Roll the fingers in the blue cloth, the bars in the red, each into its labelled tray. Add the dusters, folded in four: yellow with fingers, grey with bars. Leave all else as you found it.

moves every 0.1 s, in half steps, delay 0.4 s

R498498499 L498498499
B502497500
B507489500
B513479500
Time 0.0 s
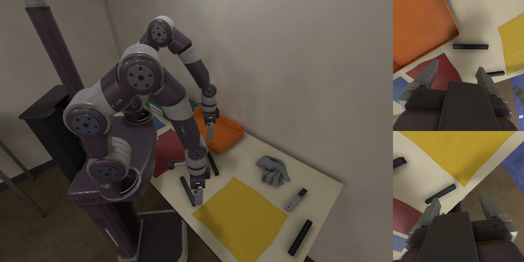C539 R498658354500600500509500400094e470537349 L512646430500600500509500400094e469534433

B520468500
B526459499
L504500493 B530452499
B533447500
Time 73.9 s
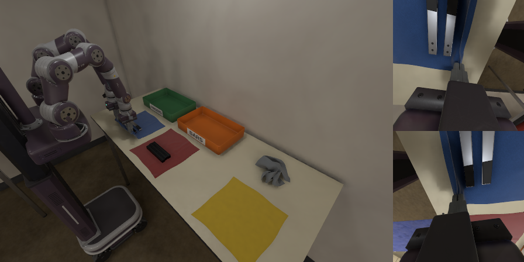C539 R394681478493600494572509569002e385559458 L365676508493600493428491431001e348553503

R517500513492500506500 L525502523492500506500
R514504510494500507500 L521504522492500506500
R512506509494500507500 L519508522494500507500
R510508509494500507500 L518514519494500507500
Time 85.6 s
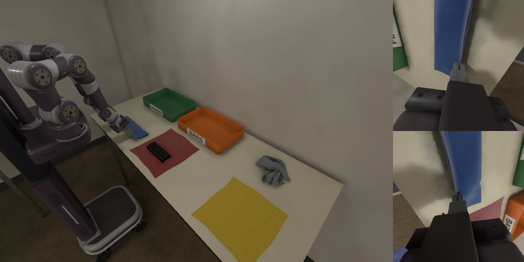C539 R392685476532590531565456562002e369565443 L362685506532590531435544438002e328566484

hold
hold
hold
hold
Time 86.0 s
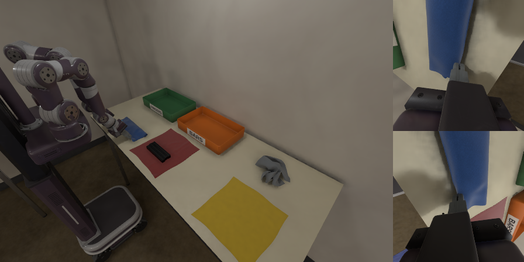C539 R390689474534588533563452561002e368569446 L360688504535588533437548439002e331569483

L500500500
hold
hold
L501498498
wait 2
R499498498501500498515 L498498499500500500515
R497496497501500498512 L498496499500500500512
R497494497500500500500e500494506 L496494499e504496499
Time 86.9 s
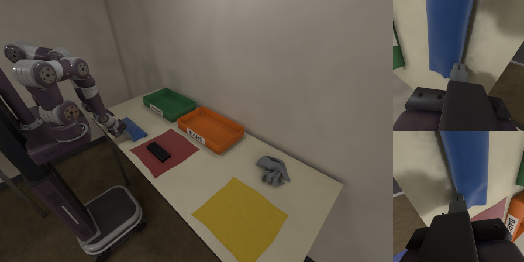C539 R390689474534588533563452561002e368569446 L360688504534588533437548439002e331569483

R495492497499500502508e503494505 L495492497500500500508e511492499
R493486494497500503500 L493486494497500503500
R490480489494500507511 L490480491494500507511
R489472489494500509500 L488472491494500507500
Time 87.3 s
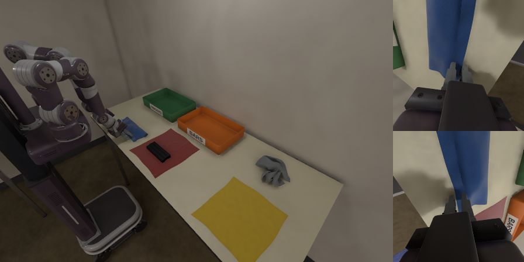C539 R390688474535588533563452561014e368569446 L360688504534588533437548439014e331569483

R490466489492500508503 L489468489492500508510
R499464487489500510500 L498468491489500511500
R508466486486500513500 L509470496488500513510
R521466483486500515500 L525472500488500515500
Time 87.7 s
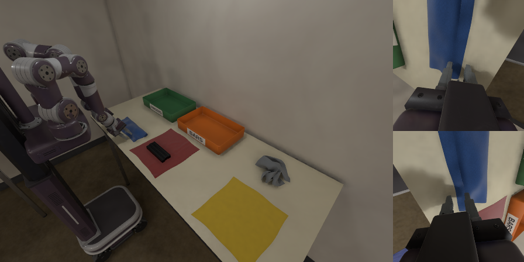C539 R389686473532589531564455562030e368565446 L359685503532589531436545438030e332565483

R529466477486500515505 L535472501486500515510
R532468473486502515500 L539478500486500515500
R533474471486502515500 L542484499486500515507
R532478473487500511500 L546494500488500513500
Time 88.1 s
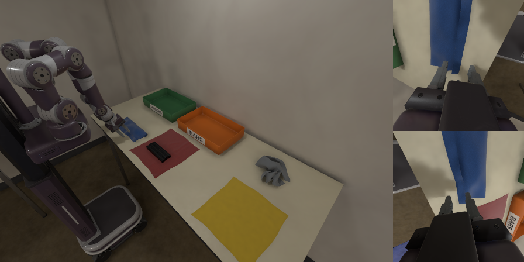C539 R388678470525593525567464565033e369557443 L358679501526593525433536435050e331557484

R529482477489500510500 L547500502491500510500
R518490486 L531502502495500505500
R505496495498500501500 Le503502503
hold
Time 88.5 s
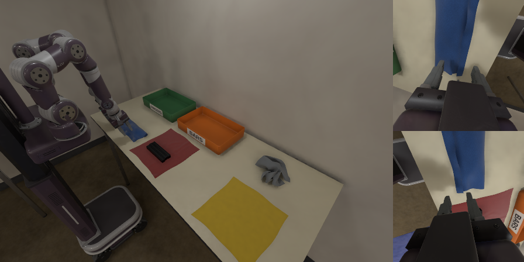C539 R394672465515598516571478567038e377549441 L366674501515598515429521432067e342551489

hold
hold
hold
hold
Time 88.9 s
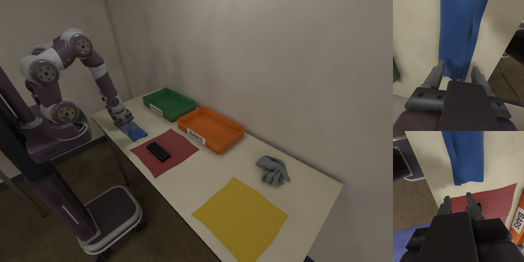C539 R399670462510599511571485568038e382545442 L373675502510599510428514432067e351550492

hold
hold
hold
R503496497498500501500 L507500498500500500508e501504498
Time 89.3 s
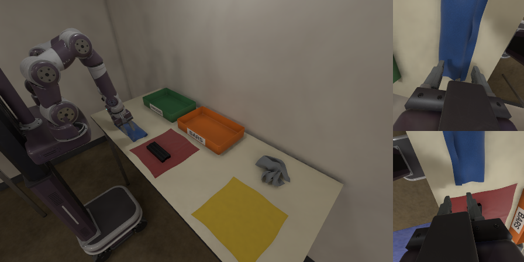C539 R399670462511599511571485568038e383545442 L373675502510599510428515432067e351550491

R518490488495500505500 L530504498495500505500e497516497
R530484479492500508500 L551510497492500508508
R533484476491500510500 L560512493487500511500
R528486481491500510500 L565512489484500512507
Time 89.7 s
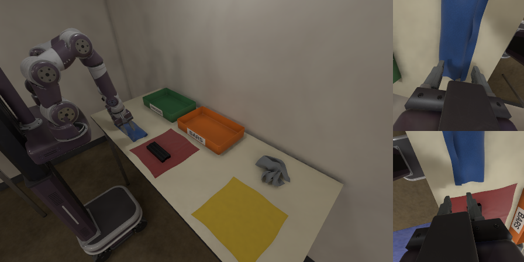C539 R399669462511599511571485568038e383545442 L373675501510599510428515432067e350550491

R520490487493500511500 L553512487484502512500
R510496486494500509500 L531508492488502507500
R499498489495500505500 L507500496493500502500
L497498497
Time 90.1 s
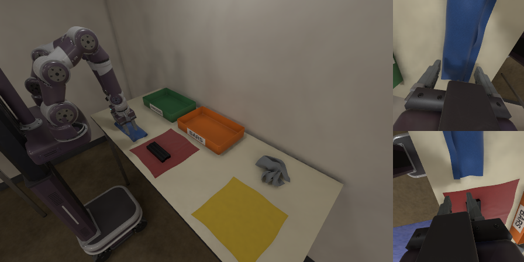C539 R404666459505600506572492569038e391541445 L379676502507599509428511431083e354553492

R494500498 L496498499500500500500
hold
R500500500
hold
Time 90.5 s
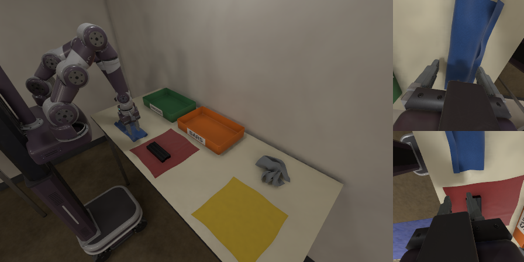C539 R407665457499600502572499569038e398539446 L387678501500600500428500431090e359557493

hold
hold
hold
hold
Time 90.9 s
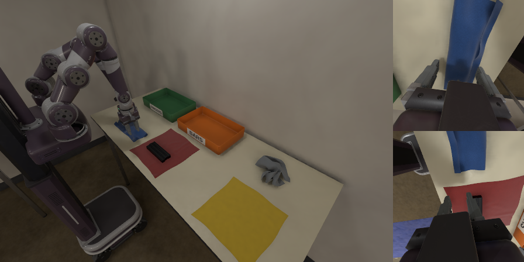C539 R407666457499600501572500569038e398540447 L387678501500600500428500431090e359557494

L496498501
hold
hold
L498500499500500500495
L499510498
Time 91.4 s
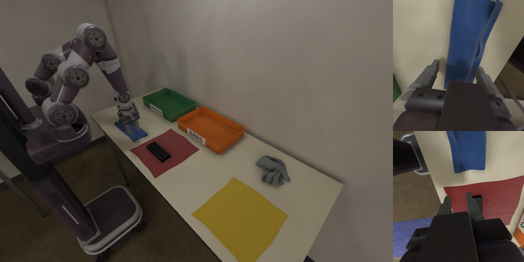C539 R407665456499600501572500569038e398540447 L387678501500600500428500431090e359557493

L499522498500500500493
L501526498
L501526498501500498495
L498522499
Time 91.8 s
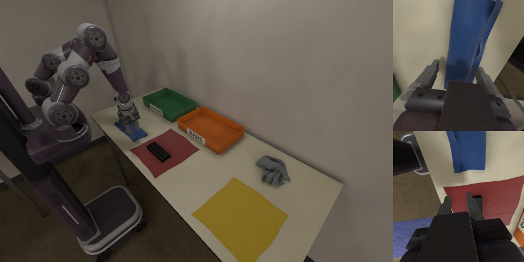C539 R407665456499600501572500569038e398540447 L386678501500600500428500431088e359557494

L498520499
L500520500500500500500
L498520499
L498516499
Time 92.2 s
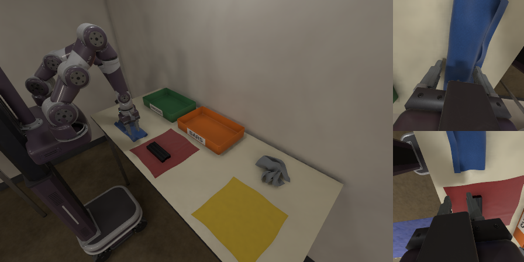C539 R407665457499600501572500569038e398540447 L387683500500600500428500431076e361561494

L498510499
L498506499
hold
hold
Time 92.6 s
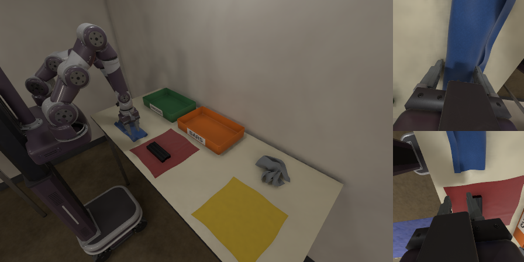C539 R407665456499600501572500569038e398540447 L387688500500600500428500431076e363565494

hold
hold
L498500499
L498504499
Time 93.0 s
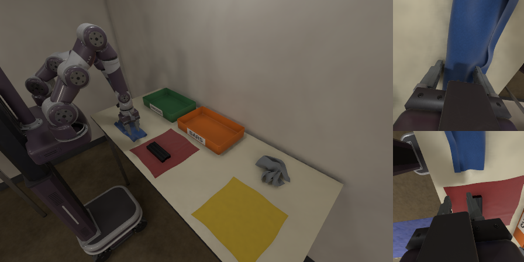C539 R407666456499600501572500569038e398540447 L387690500500600500428500431076e364567495

hold
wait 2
L496500499
hold
hold
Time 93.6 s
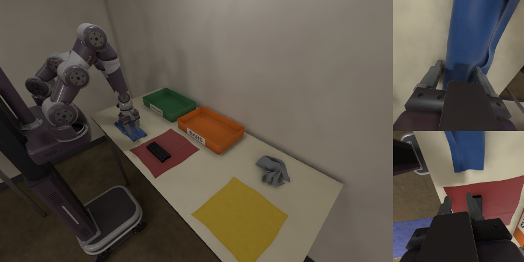C539 R407665456499600501572500569038e398540447 L387690500500600500428500431076e364567495

hold
L498498499500500500495
hold
hold
hold
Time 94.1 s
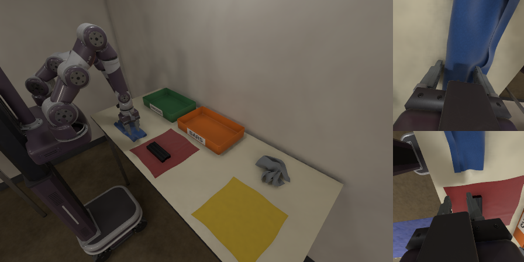C539 R407665456499600501572500569038e398540447 L387691500500600500428500431076e364567495

L498500501500500500495
hold
L498500499500500500495
hold
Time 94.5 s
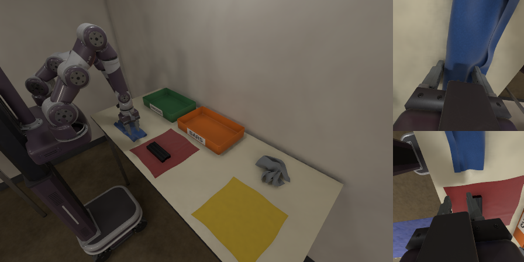C539 R407665456499600501572500569038e398540447 L387690500500600500428500431071e364567494

hold
hold
hold
hold
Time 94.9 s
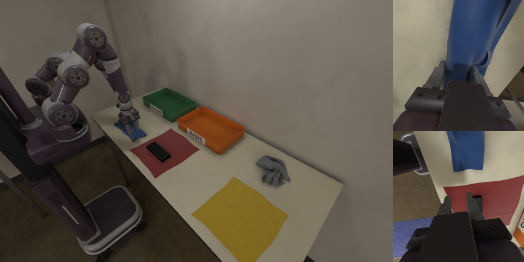C539 R407665456499600501572500569038e398540447 L387691500499600500428499431062e364568495

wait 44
L498500499501500498495
hold
L498500499500500500497
hold
L498500501500500500496
hold
hold
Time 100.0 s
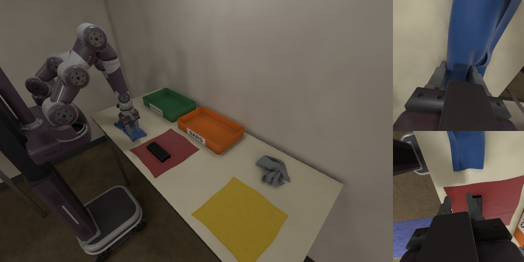C539 R407665456499600501572500569038e398540447 L387691500500600500428500431057e364568495

hold
L498502499501500498495
hold
hold
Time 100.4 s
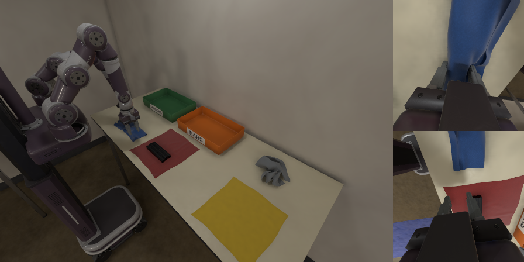C539 R407665456499600501572500569038e398540447 L387691500499600500428499431052e364568495

hold
L498502499500500500495
hold
L498504499501500498495
hold
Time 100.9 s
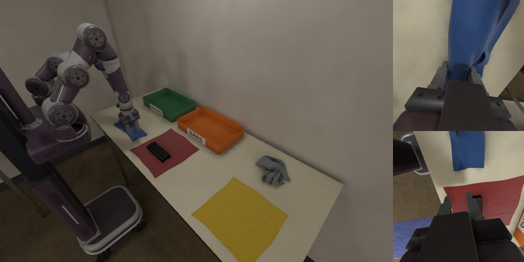C539 R407665456499600501572500569038e398540447 L387690500500600500428500431050e364567495

L498504499501500498495
L498504499501500498504
hold
hold
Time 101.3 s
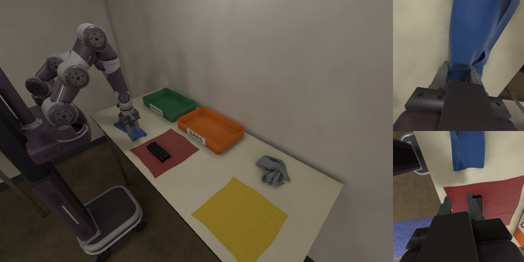C539 R407665456499600501572500569038e398540447 L387690500499600500428499431047e364567495

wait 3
L498498499
L498492499
L498486499
L498480499
L498478499
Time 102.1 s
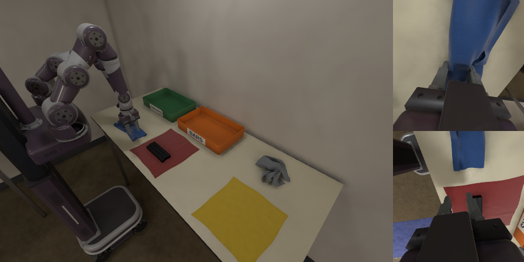C539 R407666456499600501572500569038e398540447 L387690500500600500428500431047e364567495

L498476501
L498472501
L499468504
L501462504
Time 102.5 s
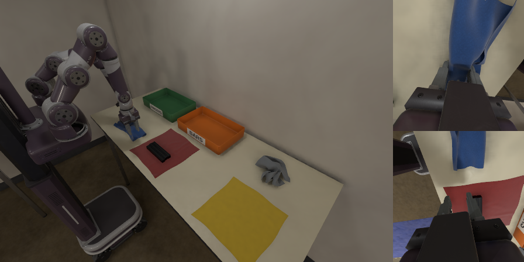C539 R407665456499600501572500569038e398540447 L387687500500600500428500431047e362564494

L501460504
L501462504
L501464504
L499472502
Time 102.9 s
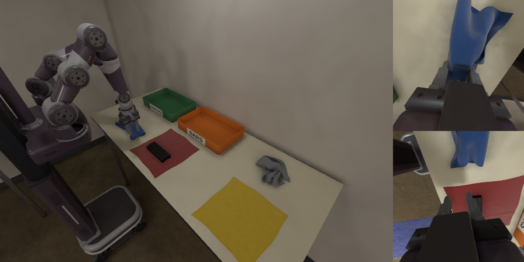C539 R407665457499600501572500569038e398539447 L387681501500600500428500431047e360559494

L500480500
L498488499
L498494499
hold
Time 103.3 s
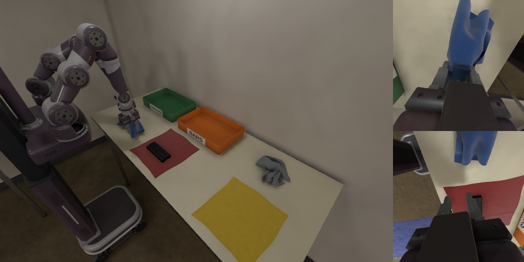C539 R407665456499600501572500569038e398539447 L388675502500600500428500431047e357555494

hold
hold
hold
hold
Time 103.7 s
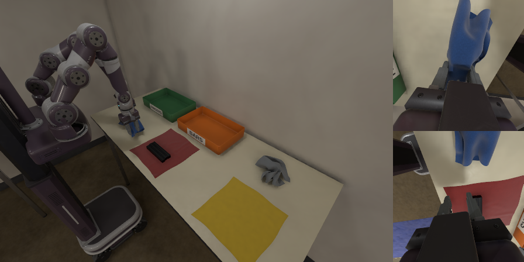C539 R407665457499600501572500569038e398540447 L388673502500600500428500431047e356554494

hold
hold
hold
hold
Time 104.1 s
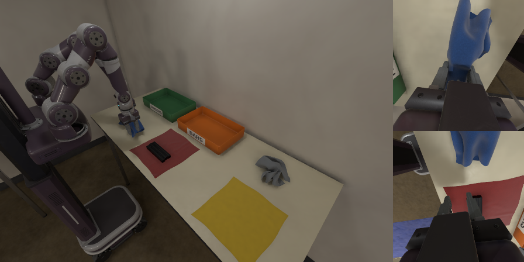C539 R407665457499600501572500569038e398539447 L388673502500600500428500431047e356554494

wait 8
L495476509
L493454519
L493444525
L493448525
L492456529
L492464531
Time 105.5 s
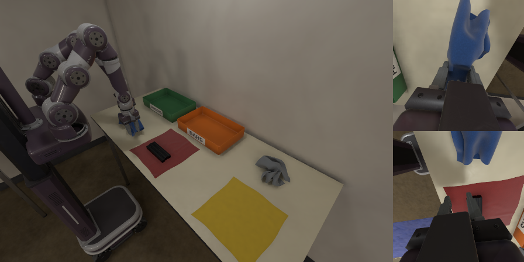C539 R407666456499600501572500569038e398540447 L388670503501600500428500431047e355553494

L493470533
L490474537
L489476541
L490478545
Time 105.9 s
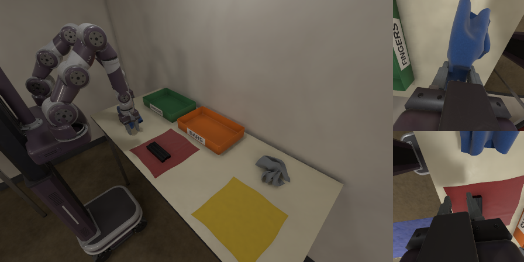C539 R407665457499600501572500569038e398540447 L386660509501600500428500431047e349546496

L489478547
L488478551
L488480553
L487484557
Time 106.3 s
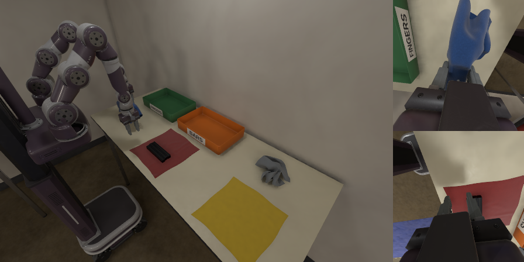C539 R407665457499600501572500569038e398539447 L384655518500600499428500431047e345543501

L486488560
L487492565
L486492569
L486494567
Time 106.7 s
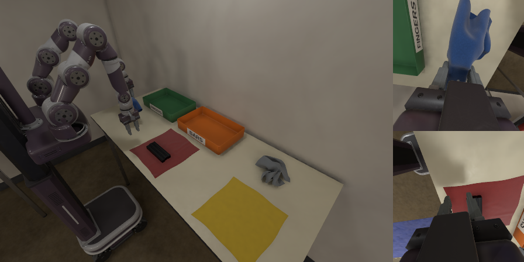C539 R407665457499600501572500569038e398539447 L382652530500600499428500431047e342543506

L490494543
hold
L499496498502500501500
hold
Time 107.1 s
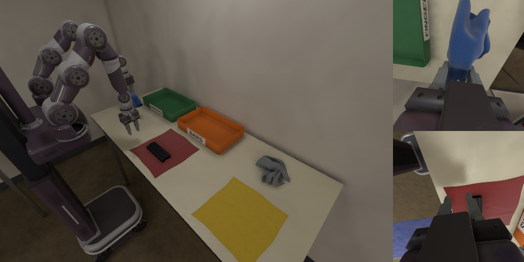C539 R407665457499600501572500569038e398539447 L380651542500600499428500431047e340544511

hold
hold
hold
hold
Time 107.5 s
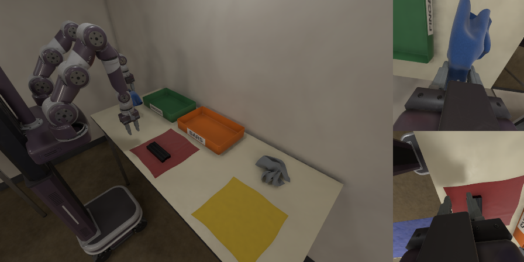C539 R407665457499600501572500569038e398539447 L379650546500600500428500431047e340545514

hold
B501499500
B502498500
B504497500
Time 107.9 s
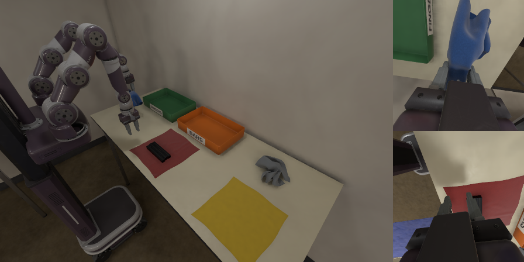C539 R407665457499600501572500569038e398539447 L379650546500600500428500431047e340545514

B505497500
B506496500
L498498499 B507495500
B508494500
